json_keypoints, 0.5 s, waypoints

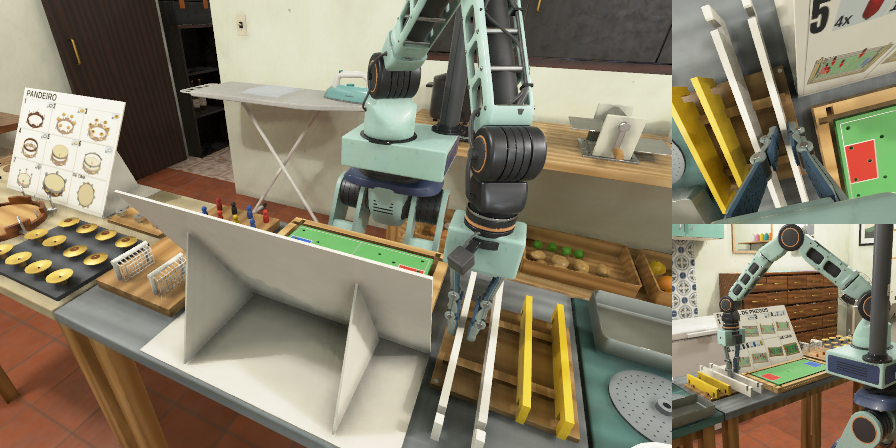R 486 284 866, 0 0 -100, -1 -100 0, 17. Base. Camera 960 274 1296, -79 -36 -50, -42 91 1
{"arm": {"points": [485.3, 283.3, 985.9, 486.0, 302.4, 865.9, 485.7, 265.1, 865.8]}, "base": [0.0, 0.0, 0.000]}

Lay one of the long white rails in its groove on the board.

{"arm": {"points": [485.3, 282.8, 985.8, 484.8, 292.3, 865.8, 484.7, 272.3, 865.9]}, "base": [-0.1, 0.2, 0.000]}
